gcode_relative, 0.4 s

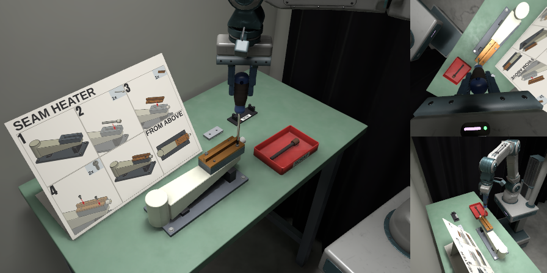R 454 259 278, 0 0 -100, 63 78 0, 31. Camera -62 712 730, 62 -43 -66, -57 -82 -1

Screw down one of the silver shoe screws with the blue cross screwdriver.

G91 G1 X0.4 Y0.0 Z-7.2 A0.0 B0.1 C14.0 S21.4
